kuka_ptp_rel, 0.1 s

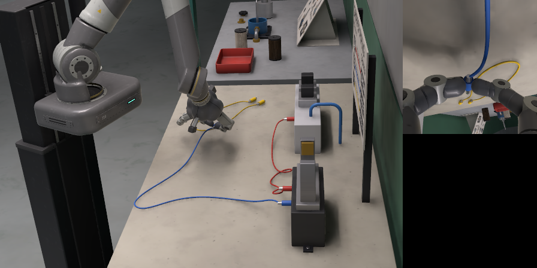R joints -57 36 -32 140 77 61 105, 317 305 52, -16 57 -81, -99 -6 16, 6, tips 0 -17 158, 30 115 165, 0 12 160, -30 111 168. Torso joints 799. Base. Camera 1384 -1234 962, -53 72 -45, 83 55 -8

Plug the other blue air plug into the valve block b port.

PTP_REL {A1 -0.27, A2 -0.95, A3 -0.37, A4 0.14, A5 -0.85, A6 -0.27, A7 1.01}
GRIP(0.0)
SET_thumb({thumb_x 0.0, thumb_y 1.1, thumb_z -0.4})
SET_index({index_x 0.0, index_y -3.3, index_z 1.9})
SET_middle({middle_x 0.0, middle_y -1.1, middle_z -0.8})
SET_ring({ring_x 0.0, ring_y -1.7, ring_z 1.2})
